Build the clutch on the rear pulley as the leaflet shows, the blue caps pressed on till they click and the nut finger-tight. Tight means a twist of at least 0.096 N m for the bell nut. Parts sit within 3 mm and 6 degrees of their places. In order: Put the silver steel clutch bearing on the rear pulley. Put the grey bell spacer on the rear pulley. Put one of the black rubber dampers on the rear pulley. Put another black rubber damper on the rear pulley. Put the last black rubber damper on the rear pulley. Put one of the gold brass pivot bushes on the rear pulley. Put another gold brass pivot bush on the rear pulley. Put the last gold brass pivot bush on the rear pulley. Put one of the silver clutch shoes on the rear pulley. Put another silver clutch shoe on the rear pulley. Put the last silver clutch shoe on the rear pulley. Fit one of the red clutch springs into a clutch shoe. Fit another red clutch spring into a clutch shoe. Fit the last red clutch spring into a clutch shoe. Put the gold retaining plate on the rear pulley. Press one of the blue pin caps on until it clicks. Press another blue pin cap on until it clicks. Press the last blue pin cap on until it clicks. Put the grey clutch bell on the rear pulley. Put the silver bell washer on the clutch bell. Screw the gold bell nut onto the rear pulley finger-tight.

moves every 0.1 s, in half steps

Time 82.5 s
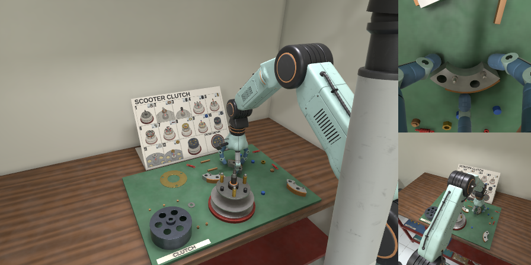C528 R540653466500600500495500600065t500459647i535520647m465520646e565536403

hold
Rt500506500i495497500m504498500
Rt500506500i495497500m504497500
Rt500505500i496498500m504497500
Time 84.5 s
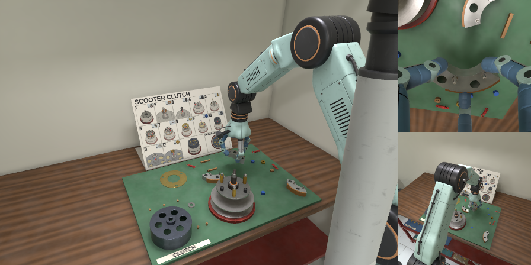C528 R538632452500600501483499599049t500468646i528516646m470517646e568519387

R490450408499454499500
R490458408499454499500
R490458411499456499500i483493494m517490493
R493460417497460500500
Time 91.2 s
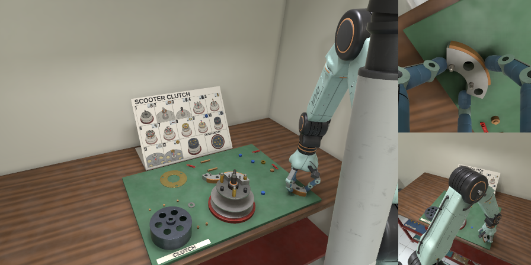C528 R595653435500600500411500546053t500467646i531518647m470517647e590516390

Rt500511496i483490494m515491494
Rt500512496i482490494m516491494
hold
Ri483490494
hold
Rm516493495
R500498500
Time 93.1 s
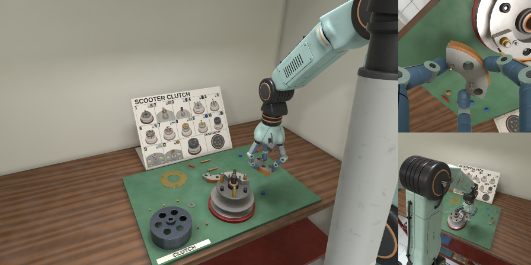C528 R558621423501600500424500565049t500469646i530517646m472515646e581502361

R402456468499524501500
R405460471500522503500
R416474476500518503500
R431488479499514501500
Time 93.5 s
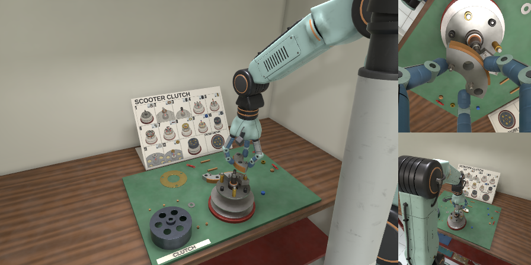C528 R536613416501600501437500578049t500469646i530517646m472515646e578501357

R442500482499508501500
R450510482
R460526486
R473536490m516495495
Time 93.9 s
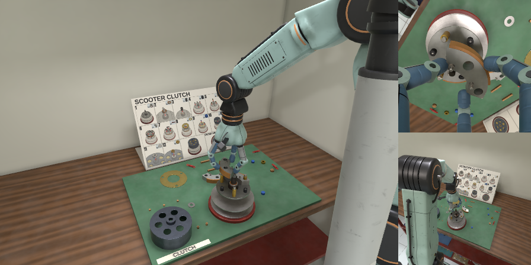C528 R526617412501600500439500579049t500469646i530517646m472515646e574503360

R486534497
R494526500
R499514499
hold
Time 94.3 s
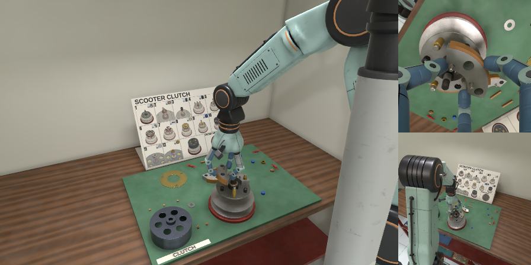C528 R525622412500600500439500579049t500469646i531517646m472516646e571504362

hold
hold
R501504499
R501508496499502501500
R503510494
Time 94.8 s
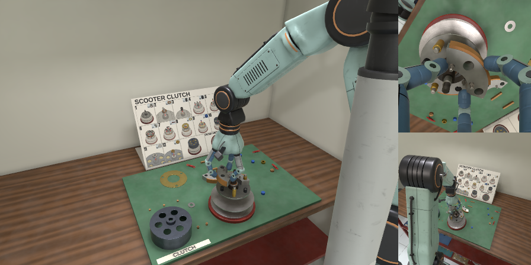C528 R525623412500600500439500579049t500469646i531517646m472516646e570505363

R503512497
R500514500
R500516500
R501514499
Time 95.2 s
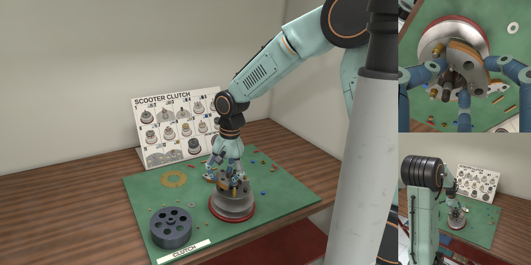C528 R525626411500600500439500579049t500469646i531517646m472516646e569505364

R501510501t500508498i486492496m512496497
R500508500t500503499i495498499m504499500
R500504500t500499500i500501500m498502501
Rt500496500i502500499m494505501
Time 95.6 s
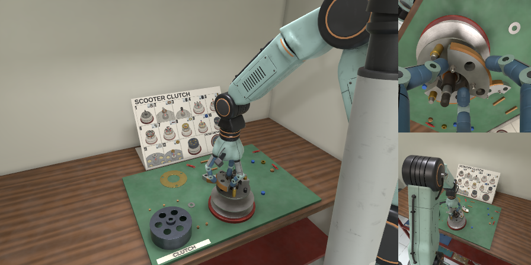C528 R525628411500600500439500579049t500469646i532519647m474513646e569506365

hold
Rt500497500i500499500
Ri499500500m498501500
R500498500
R500494500t500498501
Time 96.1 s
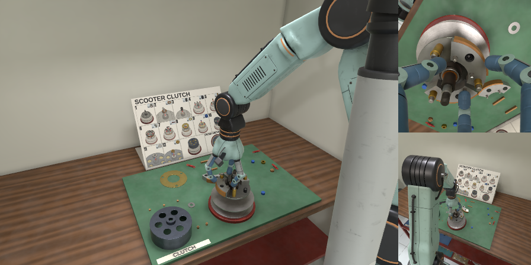C528 R525627411500600500439500579054t500466646i532518646m469517646e569506365

hold
hold
Rt500499500m499501500
hold
R499496501
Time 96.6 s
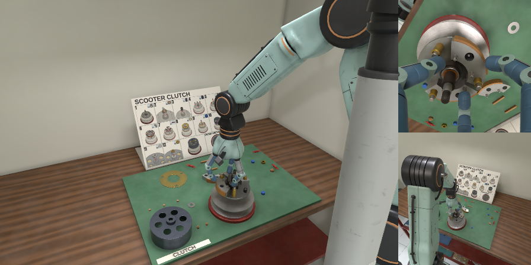C528 R525627411500600500439500579056t500464646i532518646m469518646e569506364

R500474503
R499450507t500495500i504502500m496502500
R494440531500506500500
R488444558500516500500
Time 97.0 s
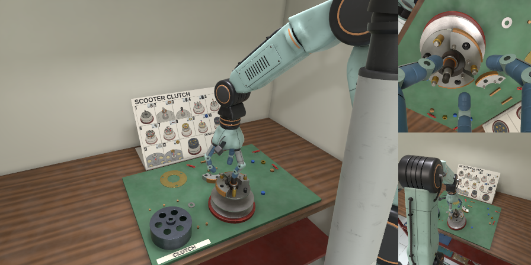C528 R524617415499600500441500580062t500461646i534520646m466519646e572504362

R483478582500542500500
R481512599499570499500
R482542600500580497500
R485562592501576499500
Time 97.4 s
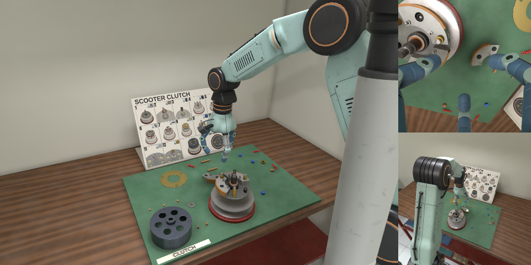C528 R521616432500600499474501597065t500459646i535520646m465520646e565512375

R488574572503552500500
R492578554503522500500
R496578535
R499572521
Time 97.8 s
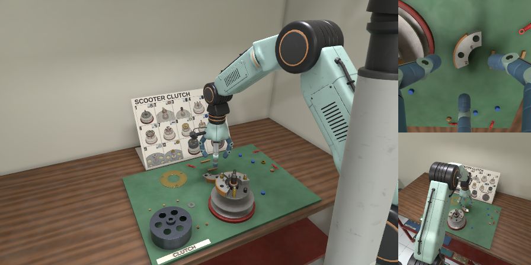C528 R519634447501600499506501600065t500459646i535520646m465520646e558523388

R499556510
R499536501501500501500
R500518497
hold
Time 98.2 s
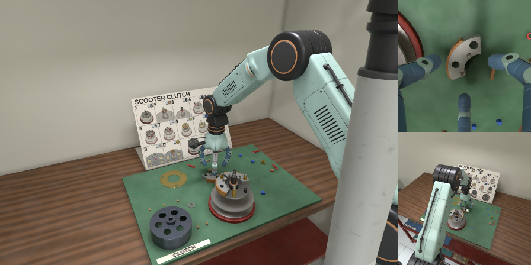C528 R518643448500600499506500600065t500459646i535520646m465520646e556528391

hold
R500518500
R500538500
R500544500
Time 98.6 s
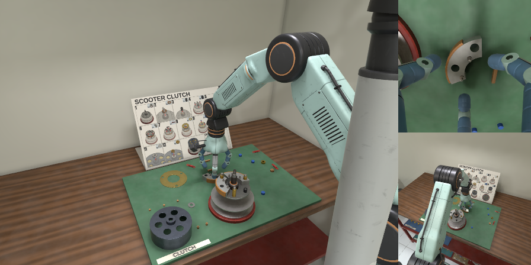C528 R518646448500600500506500600065t500459646i535520646m465520646e556529392

R500538500
R501526499
R501512499
hold
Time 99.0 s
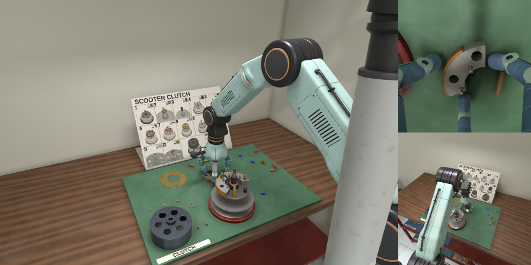C528 R519653448500600500506500600065t500459646i535520646m465520646e554532394

hold
Rt500505500i495497500m505498500
Rt500501500i498499500m502499500
Rt500506499i492496499m507496499
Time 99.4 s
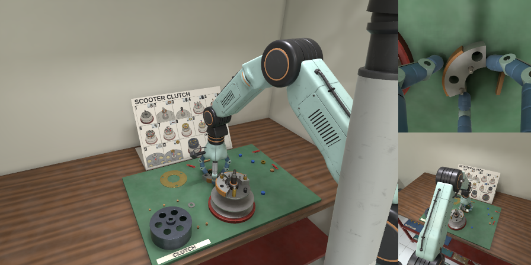C528 R519653448500600500506500600060t500462646i533519646m467519646e554532394

Rt500504500i496498500m503498500
Ri499500501m503498501
Rt500503501i501501500m498501501
Rt500501500i498499499m501500500
Rt500505498i491494497m508496497
Rt500510497i484490495m515492495
Rt500512496i482489494m516490494
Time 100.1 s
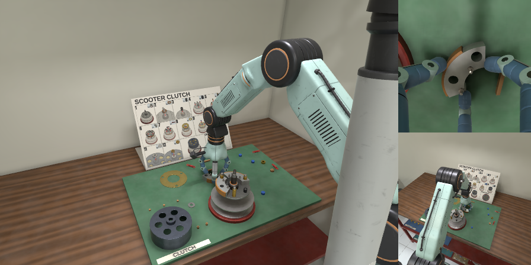C528 R519653448500600500506500600051t500467646i530518646m471517646e554532394

Ri484490494m514491495
R500498500t500512496
R499484499
R497466500i485490495
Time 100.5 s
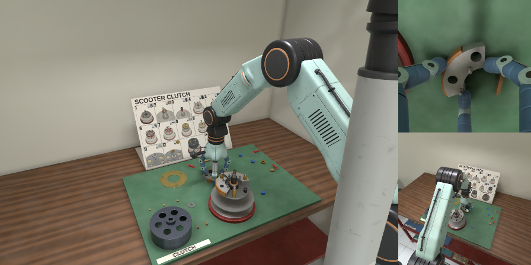C528 R519653448500600500506500600050t500467646i529517646m472516646e555532394

R500436500
R503408497
R507394487
R514394472500496500500
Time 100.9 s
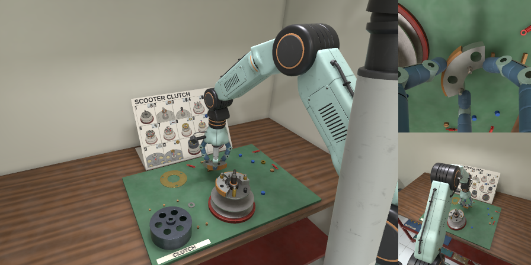C528 R519634447500600500506500600050t500467646i529517646m472516646e559522387

R522406449500476500500
R532418428500456500500i486489494
R539434412499444499500
R545446404499436499500
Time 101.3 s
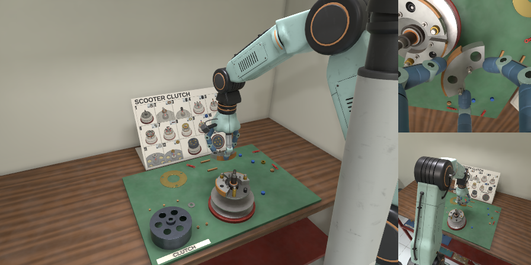C528 R526616432500600501477499597050t500466646i529517646m472516646e569508371

R541466402499436499500
R535482408499442499500
R531500426497462497500
R527514448496484499500
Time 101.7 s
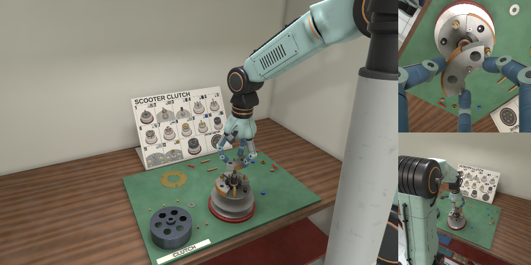C528 R534611413500600501441499581050t500466646i529517646m472516646e579501355

R518528465497494500500
R511536477t500513496i487489495m512491496
R504536487
R500528494
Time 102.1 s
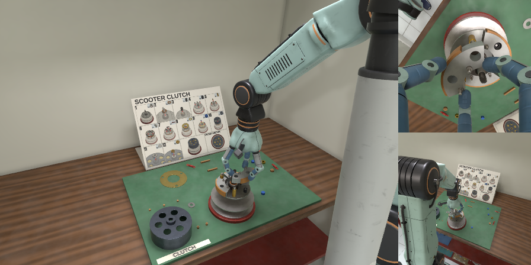C528 R537619407500600500439500579050t500466646i529516646m472516646e579500355

R499514499
hold
hold
hold
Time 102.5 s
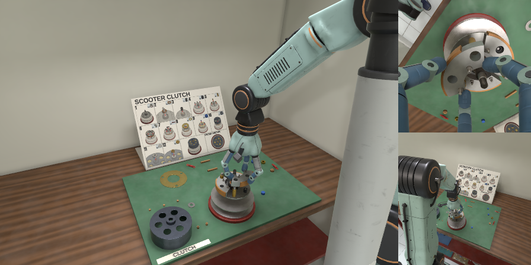C528 R537621407500600500439500579050t500466646i529516646m472516646e578501356

R500506500499500499500
R501512501
R500512503
R499510501i487489495m511490496
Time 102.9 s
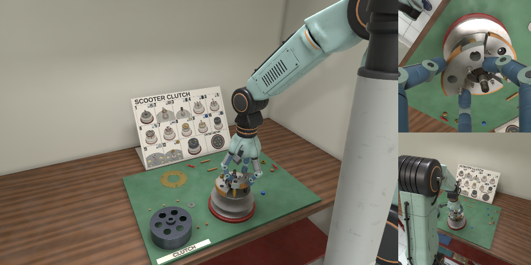C528 R537623407500600499439501579050t500466646i529516646m472516646e577502358

R500512500
R501514499
R501514499
R503514500
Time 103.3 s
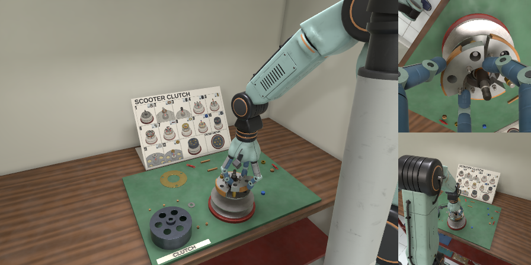C528 R537626407500600499439501579050t500466646i529516646m472516646e575502359

R501512499
R501510499t500510497i491491497m509493497
Rt500503499i497497499m503497499
Rt500499500i501500500m499501500
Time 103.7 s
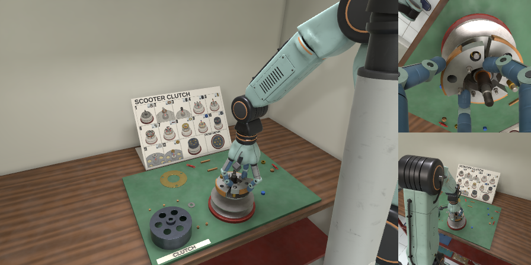C528 R537628407500600499439501579051t500465646i529517646m472516646e575503360

Rt500498500i501501500
Rt500498500m498501500
R500498500t500499500i501500500
R499496499
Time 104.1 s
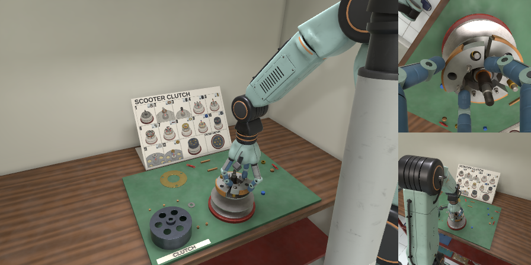C528 R537628407500600499439501579053t500464646i530518646m471516646e575503360

hold
R500498500m499501500
Ri501500500
Rm499501500
R500496500t500499500i501501500
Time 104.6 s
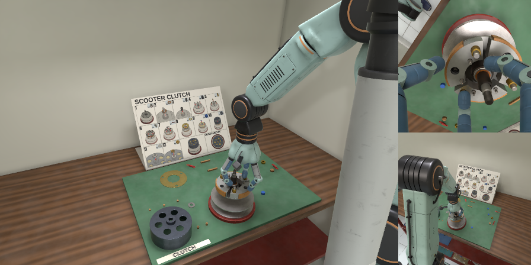C528 R537627407500600499439501579054t500464646i531517646m470517646e575503360

R499476499m499501501
R500452500t500499501
R509432520
R519430544
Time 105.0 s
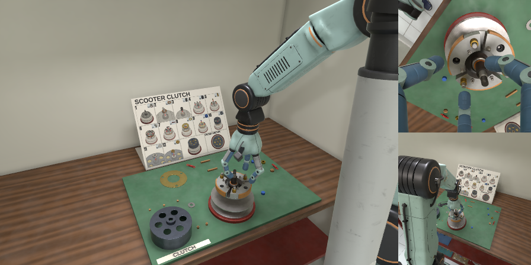C528 R537618409500600500439500579057t500463647i531518646m468518647e579501355

R530456569499504499500
R537492590499506499500
R542520603501510499500
R543534604501512499500
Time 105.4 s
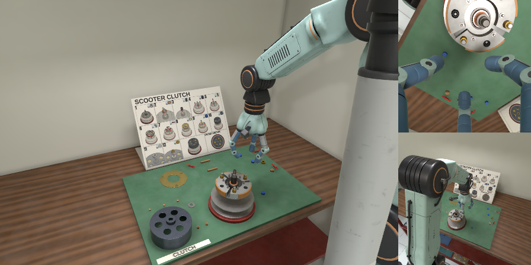C528 R545614427500600499442501582057t500463647i531518646m468518647e578503363

R540540604501514499500
R536540603503514500500
R536540606503512500500
R536540606503512500500
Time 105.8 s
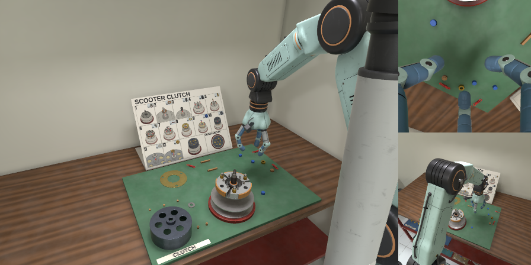C528 R554622450500600499451501587057t500463647i531518646m468518647e576512381

R537540604503514500500
R539540606503514500500
R539540600503512500500
R539542595503512500500
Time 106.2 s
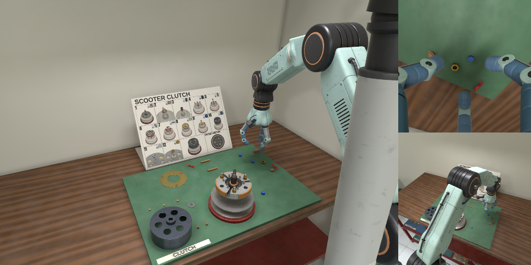C528 R562630473500600499460501591057t500463647i531518646m468518647e577526398

R539544589503512500500
R537546585503510500500
R529550571503506500500
R519552552
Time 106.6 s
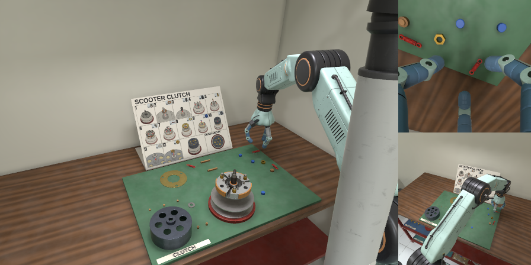C528 R570640490500600499466501594057t500463647i531518646m468518647e580543412

R510544530
R503534514
R499518504
hold
